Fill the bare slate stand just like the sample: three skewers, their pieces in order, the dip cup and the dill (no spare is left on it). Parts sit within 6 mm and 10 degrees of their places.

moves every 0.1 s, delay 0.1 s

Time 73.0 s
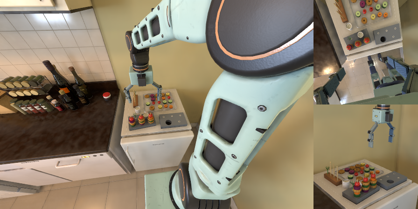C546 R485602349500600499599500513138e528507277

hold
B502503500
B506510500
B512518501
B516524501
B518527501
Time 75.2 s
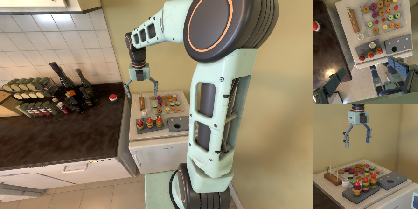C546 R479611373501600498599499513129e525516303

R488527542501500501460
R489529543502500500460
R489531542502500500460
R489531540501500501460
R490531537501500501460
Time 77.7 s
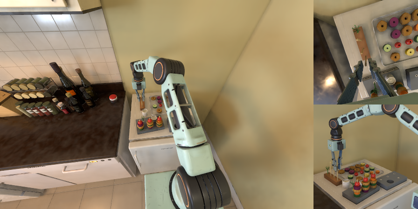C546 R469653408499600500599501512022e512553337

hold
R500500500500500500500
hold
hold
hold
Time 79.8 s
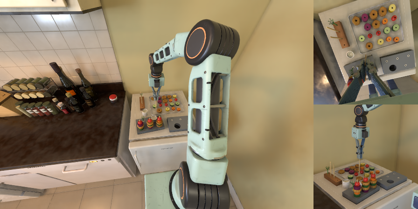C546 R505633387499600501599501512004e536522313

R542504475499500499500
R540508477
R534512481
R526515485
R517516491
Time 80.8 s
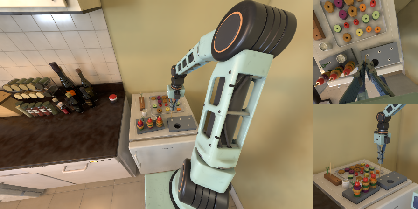C546 R529643373500600500599500512004e544518306

R500501500
hold
hold
R502501499
R504502497
R505503496
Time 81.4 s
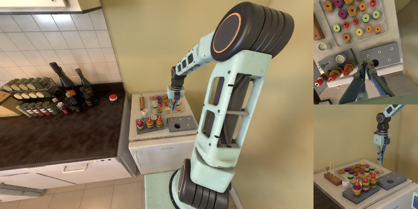C546 R530644372500600500599500512004e544518305

R504504497
R503504499
R501503500
hold
R500500500
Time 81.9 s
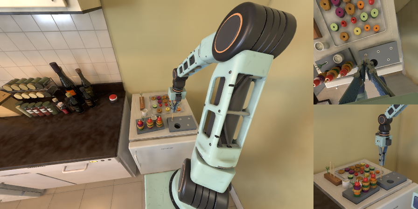C546 R531646372500600500599501512004e545518306

hold
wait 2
R500501500
R500503499
R500504499
R500505500e504502503
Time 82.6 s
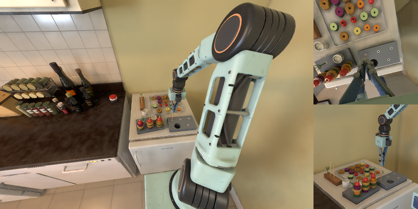C546 R532647372500600500599500512004e545519306

R500505500
hold
hold
hold
R500504500
R500508500
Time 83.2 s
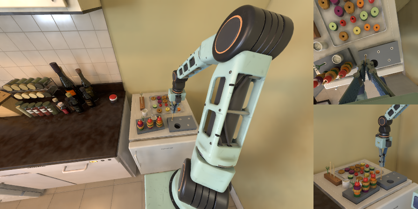C546 R532648372500600500599500512004e546520307

R499510500
R500509500
R500507500
R500504500
R500502500
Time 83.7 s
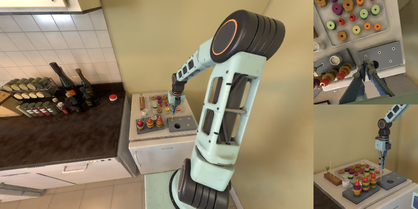C546 R531653372499600500599501512004e546521310

hold
hold
R500501500500500500514
hold
hold
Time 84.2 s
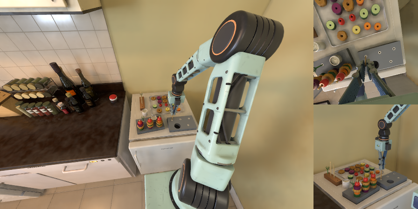C546 R531653371500600500599501512020e546521310

hold
hold
hold
hold
R500499500
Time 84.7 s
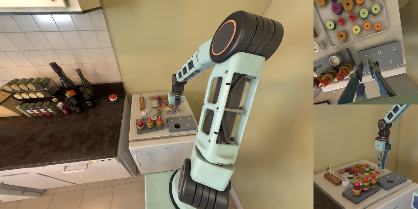C546 R531653372500600500599501512020e546521310

R500493500
R500485500
R500475500
R499469501
R494472504
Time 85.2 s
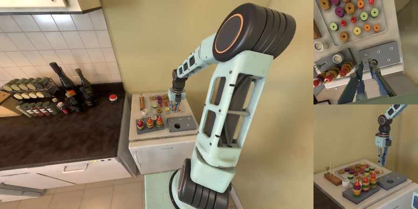C546 R531643372500600500599500512020e545517304

R487481510
R475488519
R465492525
R459495529
R458497530500500500505
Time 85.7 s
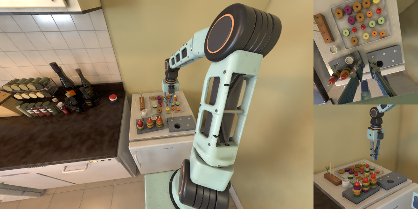C546 R517636382500600499599500512020e540521310

R458500531
R458501531
R457502531501500501497
R457503531
R457504531
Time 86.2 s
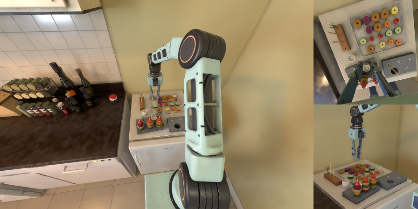C546 R493636399500600499599500512023e528534326

R457505531
R459506530
R462507528
R468508523
R476508518
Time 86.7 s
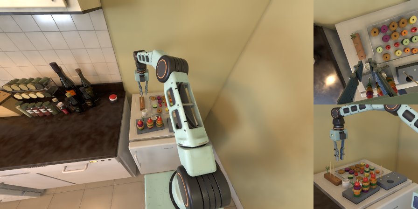C546 R471641415500600499599500512023e512555338

R485507512
R492506507
R497504503
hold
R500500500500500500500
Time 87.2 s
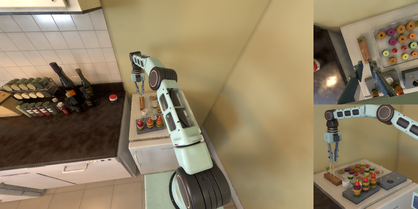C546 R467643418500600500599500512023e508562340

hold
hold
R500503500
R500506500
R500512500
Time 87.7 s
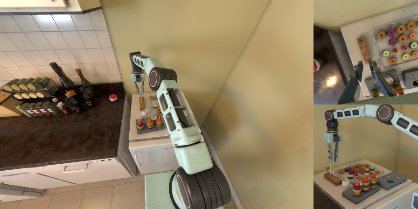C546 R467644418500600499599500512023e507563340

R500516501
R500518501
R500516500
R500512500
R500508500
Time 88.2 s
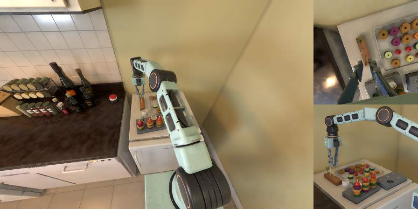C546 R467653418500600499599500512022e507566341

hold
hold
R500499500500500500478
R500500500
hold
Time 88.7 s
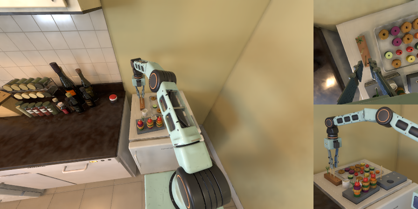C546 R467653418500600499599500512016e507566341

hold
hold
hold
hold
hold
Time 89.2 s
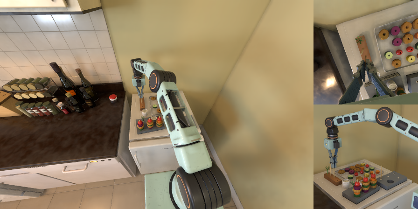C546 R467653418500600499599500512004e507566341

R500492500
R500483500
R502472499
R505467496e508484495
R516466491
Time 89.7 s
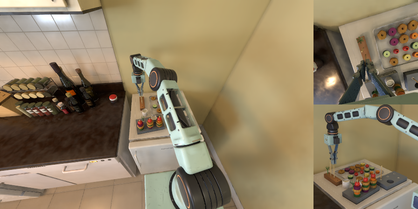C546 R468642417500600500599500512004e509561340

R528470485
R538475479
R544481476
R546487475
R547491474
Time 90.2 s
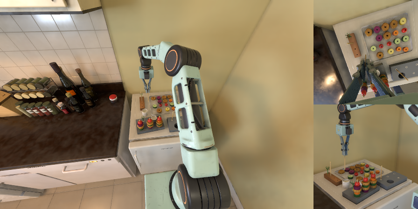C546 R491630405499600500599501512004e526537329

R548495474
R548497474
R548499474
R548501474
R548504474
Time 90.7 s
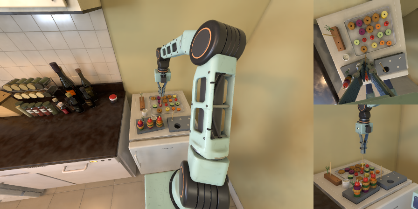C546 R515629392499600500599501512004e539523314

R547507474
R547511475e519490481
R545513476
R540516479
R532519483500500499500
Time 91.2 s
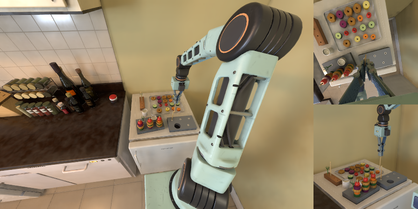C546 R541636378499600500599501512004e548518304

R522519488
R513516493
R507512496
R503508498
R501505500
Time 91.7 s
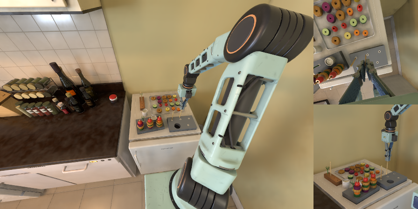C546 R547643375500600500599500512004e551519305

R500503501
R500502500
hold
R500500500
hold
hold
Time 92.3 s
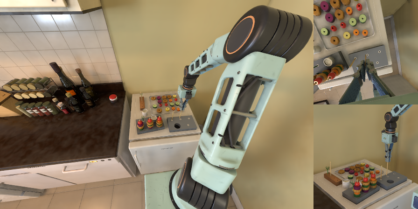C546 R547644375500600500599500512004e551519305

R502501499
R504502498
R505504497
R504505497
R503504498
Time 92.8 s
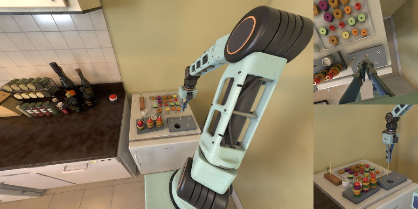C546 R548645374500600500599500512004e552520305

R501503500
hold
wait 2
R500500500
R501501500
R501503500
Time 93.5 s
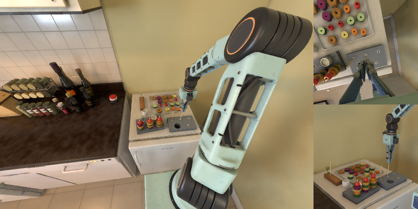C546 R549646374500600500599500512004e552520306

R500504500
R500504500
R500506500
hold
hold
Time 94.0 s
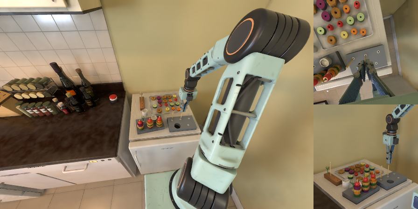C546 R549647374500600500599500512004e552520307

R500503499
R500501499
R499500500
R499500501
R499500500
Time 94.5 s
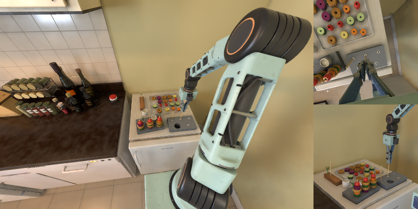C546 R549647374500600500599500512004e552520306

R499500499
R500500498
R501500498
R502500500
R502501501
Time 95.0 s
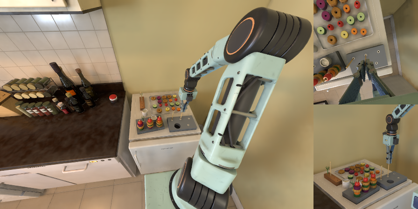C546 R549647374500600500599500512004e552520306

R501501502
R499501502
R499502501
R499504499
hold
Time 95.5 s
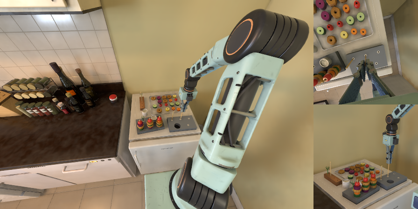C546 R549648374500600500599500512004e552521307

hold
hold
R500504500
R500508500
R500510500
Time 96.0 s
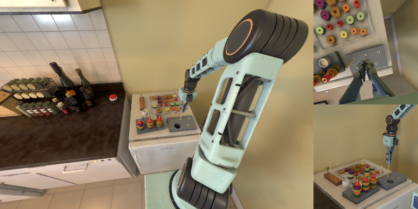C546 R549650374500600500599500512004e552521308

R500509500
R500507500
R500504500
R500502500
hold
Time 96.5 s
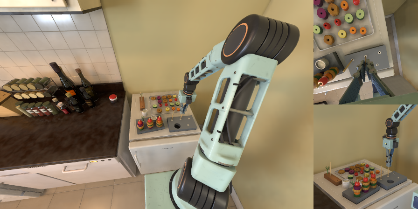C546 R549653374500600500599500512004e553522309

hold
R500501500500500500514
hold
hold
hold
hold
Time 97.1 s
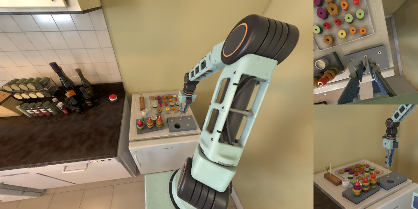C546 R549653374500600500599500512020e553523309

hold
hold
hold
hold
R500499500
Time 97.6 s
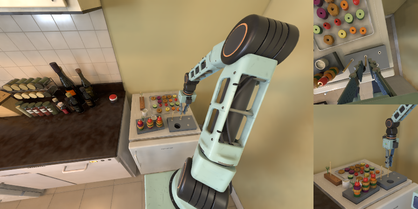C546 R549653374500600500599500512020e553523309

R500493500
R500486500
R500476500
R499470501
R495473504
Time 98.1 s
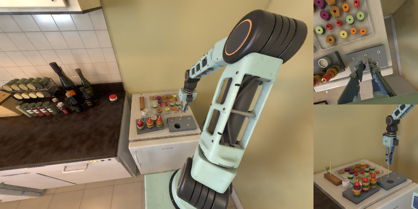C546 R549643374500600500599500512020e551519304

R488481507
R477487515500500500500
R466491522501500500500
R460495526502500500500e491509517
R458497528502500501505
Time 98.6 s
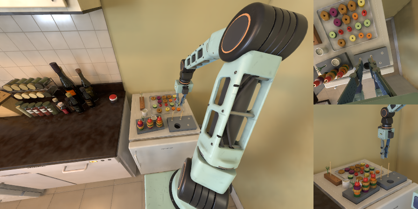C546 R537636382500600501599500512020e546520308

R457498528502500501500
R456499528503500500500
R457500528503500500497
R457500528503500501500
R458501528503500501500
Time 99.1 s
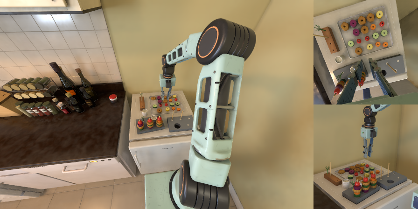C546 R513636397500600505599500512022e537528319

R457501528503500501500
R457502528503500501500
R457503528503499501500
R457504528503499500500
R457505528503500500500
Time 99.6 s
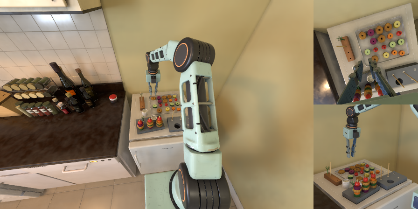C546 R487637414499600509599500513022e524541331

R459506527503500501500
R462506525503500501500
R469506521
R475507516502500500500
R484507511
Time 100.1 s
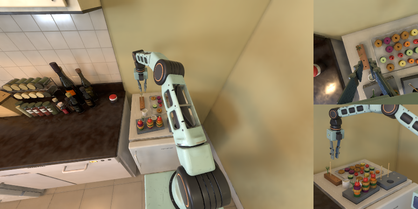C546 R468641426499599512599500512022e509560339

R491506506
R497503503
hold
hold
hold
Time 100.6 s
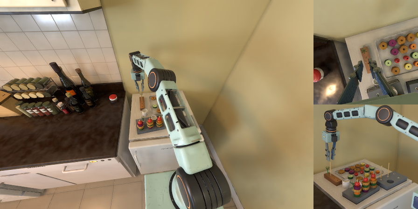C546 R466642427499599513599500512022e507564340

R500503500
R500506500
R500512500
R500515500
R500517500
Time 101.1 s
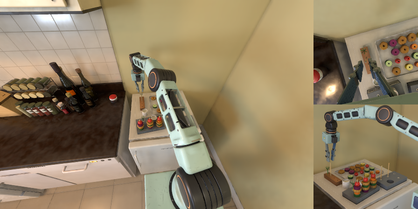C546 R466646427498599513599500512022e507565341

R500517500
R500514500
R500508500
R500502500
hold
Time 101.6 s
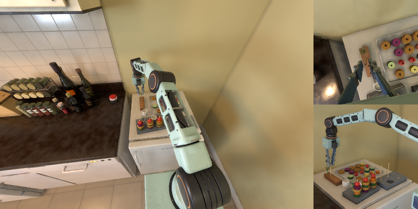C546 R466653427498599513599500512022e507567341

R500500500501500500478
hold
hold
hold
hold
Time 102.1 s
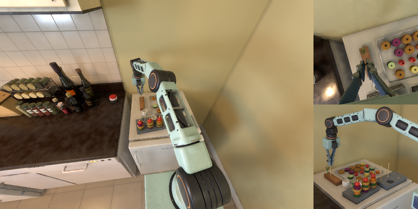C546 R466653427498599514599500512005e507565341

hold
hold
hold
R500493500
R500484500
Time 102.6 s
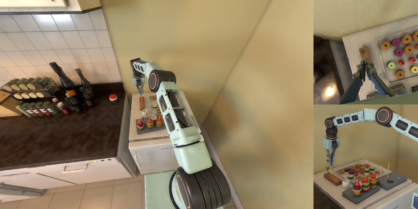C546 R466652427498599514599500512004e507565341

R501474499
R504470498
R514471493
R525476487
R536481481e533459486
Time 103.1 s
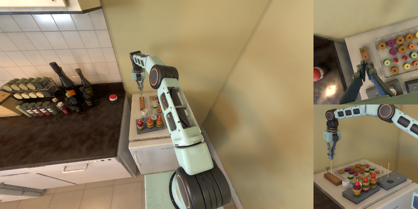C546 R472637424498599514599500512004e512553337

R542486478
R545491476
R546494476
R546497476
R546499476
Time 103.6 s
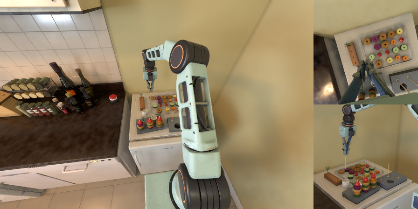C546 R493633413498599515599500512004e530533325

R547501475
R546502475
R546503476
R545503477
R546504477
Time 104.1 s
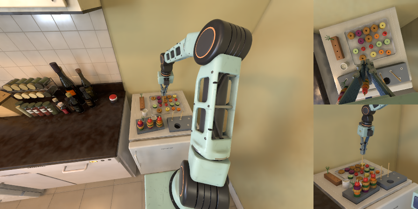C546 R521634399498599514599500513004e542523313

R546505476
R546507476
R546508476
R545508477e519495485
R543509478
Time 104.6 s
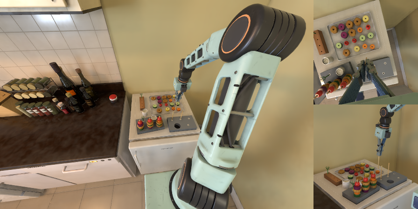C546 R547637386498599514599501512004e552518303

R538509480
R531508484
R523507488
R516507492
R510506494
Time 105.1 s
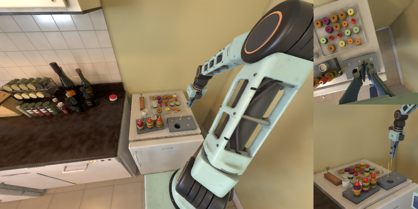C546 R561641378498599514599501513004e558518299

R506504497
R503503499
hold
R500501500
hold
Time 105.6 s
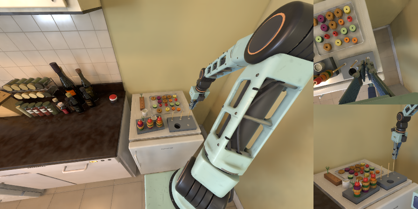C546 R564643377498599514599500513004e559518299

hold
R503501498
R505503497
R505504497
R504504498
R503503499
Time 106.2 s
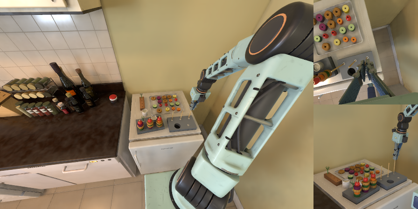C546 R566645376498599514599501513004e559518299

R502503500
hold
R500500500
hold
hold
R500503500
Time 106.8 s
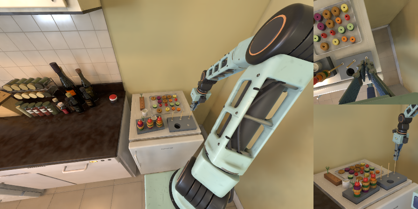C546 R566645376498599514599500513004e560519299

R500505500
R500505500
R499505500
R499504500
hold
